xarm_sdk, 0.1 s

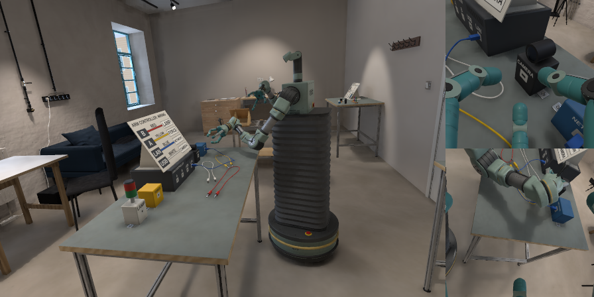R 379 -85 340, 3 87 -49, 100 -3 1, 142, tips 0 -82 147, 71 41 147, -71 41 147. L 554 373 146, 36 89 -30, 81 -13 57, 45, tips 0 31 147, 26 -15 146, -27 -15 147. Base. Camera -360 1867 546, 47 -84 -27, -88 -46 -9
right.set_servo_cartesian([379.0, -84.5, 339.6, 178.9, -60.6, 88.9])
right.set_gripper_position(850)
right.move_thumb(0.0, -81.8, 146.7)
right.move_index(70.7, 40.8, 146.7)
right.move_middle(-70.7, 40.8, 146.7)
left.set_servo_cartesian([553.6, 372.9, 146.1, 117.6, -50.0, 136.3])
left.set_gripper_position(269)
left.move_thumb(0.0, 30.5, 146.7)
left.move_index(26.2, -15.1, 146.5)
left.move_middle(-26.9, -15.0, 146.7)
base.move(0.0, 0.0, 0.0)

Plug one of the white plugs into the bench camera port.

right.set_servo_cartesian([379.1, -84.5, 339.6, 178.8, -60.6, 89.0])
left.set_servo_cartesian([520.7, 440.3, 164.3, 117.2, -41.0, 151.2])
left.set_gripper_position(268)
left.move_thumb(0.0, 30.2, 146.7)
left.move_index(26.6, -14.7, 146.5)
left.move_middle(-26.7, -15.1, 146.7)
base.move(-0.1, 0.0, 0.0)
